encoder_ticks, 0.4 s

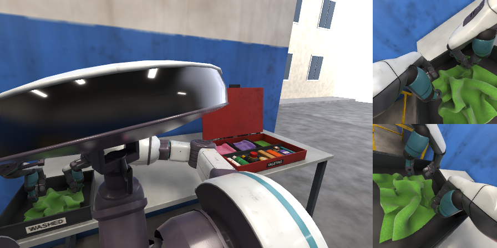R joints 118 22 -81 100 62 -64 38, 752 166 847, -1 4 -100, 73 68 2, 0, tips 15 57 150, 26 64 155, 6 78 151. L joints 107 67 -66 119 58 -74 52, 739 299 875, 2 -2 -100, -100 0 -2, 42, tips 21 -27 153, 30 -90 154, 5 -90 154. Torso joints 276. Base. Camera -68 6 1361, 87 -40 -28, -41 -91 2
3385,2297,1124,3185,2755,1314,2484,0,15,57,150,26,64,155,6,78,151,3270,2806,1297,3399,2706,1208,2645,42,21,-27,153,30,-90,154,5,-90,154,276,0,0,2048

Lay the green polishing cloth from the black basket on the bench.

3384,2297,1123,3184,2754,1315,2483,1,24,75,143,28,45,147,6,77,151,3259,2799,1286,3400,2666,1201,2650,36,21,-31,153,30,-87,154,5,-87,154,276,0,0,2048
